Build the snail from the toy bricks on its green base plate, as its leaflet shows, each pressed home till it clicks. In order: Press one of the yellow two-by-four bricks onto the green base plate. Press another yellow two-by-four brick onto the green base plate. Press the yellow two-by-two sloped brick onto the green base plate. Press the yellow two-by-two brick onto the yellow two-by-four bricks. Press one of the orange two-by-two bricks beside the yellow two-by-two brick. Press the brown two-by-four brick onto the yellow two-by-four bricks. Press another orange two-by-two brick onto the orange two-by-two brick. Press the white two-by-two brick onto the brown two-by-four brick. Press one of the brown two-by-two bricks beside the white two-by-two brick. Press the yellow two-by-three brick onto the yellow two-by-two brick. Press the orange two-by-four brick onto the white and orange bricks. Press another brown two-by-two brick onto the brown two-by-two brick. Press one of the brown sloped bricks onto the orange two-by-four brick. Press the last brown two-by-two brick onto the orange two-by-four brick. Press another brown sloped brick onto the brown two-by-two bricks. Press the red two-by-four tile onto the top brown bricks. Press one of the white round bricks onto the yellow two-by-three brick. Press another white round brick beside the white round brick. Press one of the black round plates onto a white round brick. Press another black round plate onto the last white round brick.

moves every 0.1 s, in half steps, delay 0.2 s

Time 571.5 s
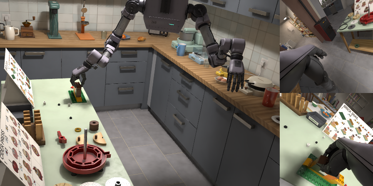C524 R418698704500600500407500462025t515526624i522566625m505566625r488542557l472539551e463649793 L635640618500600500515500599096t515512623i526395624m505394625r484394622l460398603e638633711

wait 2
R500512500
R500518500
R501524503
R502528504
R502530504
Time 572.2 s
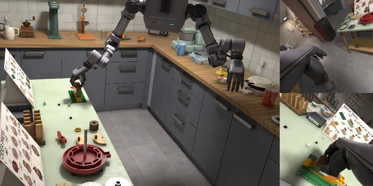C524 R418699703500600500407500462025t514525624i522565624m505565625r488542557l472539551e463649793 L635640618500600500515500599096t515512623i526395624m505394625r484394622l460398603e638633711

hold
hold
R504524505
R504516505
R504508505
R504506505
